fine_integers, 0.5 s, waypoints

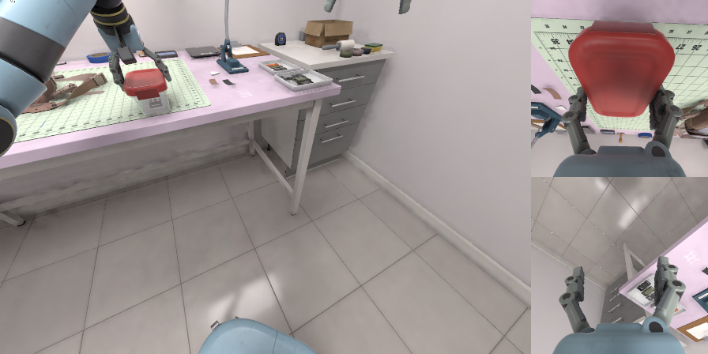R 633 1 212, -4 0 -100, 0 100 0, 104. L 551 519 64, 29 24 -93, -70 72 -3, 95. Camera 150 26 235, 66 23 -72, 33 -95 0
63297,76,21204,-5,-31049,-73,10400,55142,51888,6351,-10457,25623,1660,9470

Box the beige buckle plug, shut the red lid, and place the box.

63317,96,21190,-2,-31038,-67,10396,55192,51915,5528,-10462,25609,1635,8440
